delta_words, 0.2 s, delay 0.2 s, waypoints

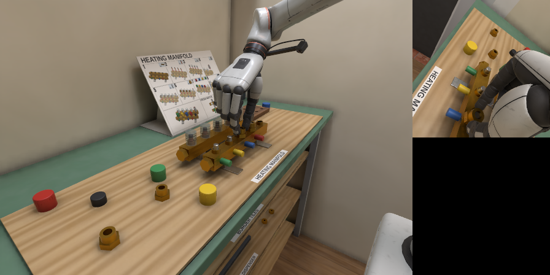R 93 228 585, 0 100 0, -68 0 -73, 8, tips 21 45 177, 22 87 178, 9 62 105, -14 57 94, -30 55 84. Base. Camera 321, -1 41 91, 100 2 0

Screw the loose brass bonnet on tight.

R near 1 cw 32 close 8t502519494i503480494m500499491r500500493l501501493 B500500500
